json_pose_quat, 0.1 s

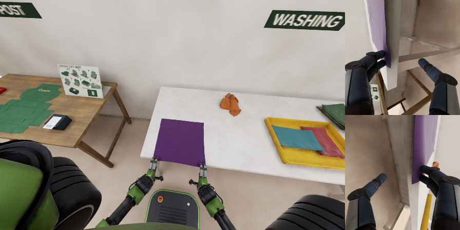R 336 -159 -27, 87 -2 -49, 49 -2 87, 70, tips 0 -43 146, 12 44 146, -12 44 146. L 334 167 -26, 87 -2 -49, -49 1 -87, 70, tips 0 43 146, 12 -43 146, -12 -44 147. Base. Head 8 52. Camera 103 10 862, 61 9 -79, 14 -99 0
{"right": {"position": [0.336, -0.159, -0.027], "rotation": [0.361, 0.620, 0.602, 0.352], "gripper": 0.070, "thumb": [0.000, -0.043, 0.146], "index": [0.012, 0.044, 0.146], "middle": [-0.012, 0.044, 0.146]}, "left": {"position": [0.334, 0.167, -0.026], "rotation": [0.350, -0.605, 0.617, -0.362], "gripper": 0.070, "thumb": [0.000, 0.043, 0.146], "index": [0.012, -0.043, 0.146], "middle": [-0.012, -0.044, 0.147]}, "base": [0.000, 0.000, 0.000], "head": [0.140, 0.907]}

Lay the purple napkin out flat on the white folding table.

{"right": {"position": [0.341, -0.159, -0.024], "rotation": [0.379, 0.609, 0.590, 0.371], "gripper": 0.060, "thumb": [0.000, -0.038, 0.146], "index": [0.012, 0.039, 0.146], "middle": [-0.012, 0.038, 0.146]}, "left": {"position": [0.339, 0.166, -0.023], "rotation": [0.369, -0.594, 0.605, -0.381], "gripper": 0.062, "thumb": [0.000, 0.038, 0.146], "index": [0.012, -0.038, 0.146], "middle": [-0.012, -0.039, 0.147]}}
